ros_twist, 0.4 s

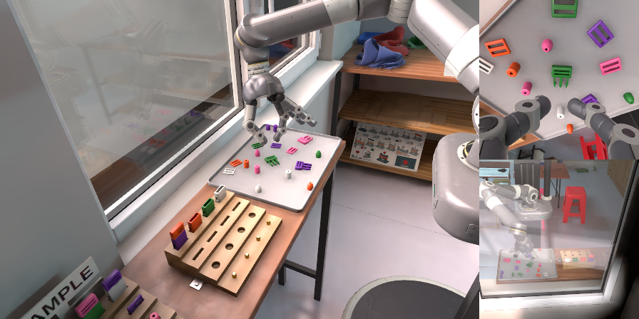R 575 -41 91, -23 22 -95, -67 -74 -1, 20, tips 0 -22 176, 30 125 157, 0 21 178, -30 125 156. Camera 271 692 552, 40 -72 -56, -90 -44 -8

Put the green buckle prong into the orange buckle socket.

twist: {linear: {x: 0.000, y: -0.019, z: -0.070}, angular: {x: 0.03, y: 0.05, z: -0.02}}
gripper: {position: 0.020}
thumb: {thumb_x: 0.000, thumb_y: 0.000, thumb_z: 0.000}
index: {index_x: 0.000, index_y: 0.000, index_z: 0.000}
middle: {middle_x: 0.000, middle_y: 0.000, middle_z: 0.000}
ring: {ring_x: 0.000, ring_y: 0.000, ring_z: 0.000}
